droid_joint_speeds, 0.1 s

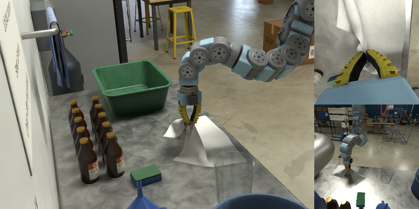R joints -41 8 -29 23 -59 -39 66, 349 459 93, 0 0 -100, -47 -88 0, 1. Torso joints 433. Base. Camera -554 1423 783, 68 -60 -42, -68 -73 -7

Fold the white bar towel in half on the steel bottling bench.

[-0.59, -0.15, 0.03, 0.30, -0.43, -0.06, -0.56, 0.99, -0.001, 0.000, 0.000, 0.00]
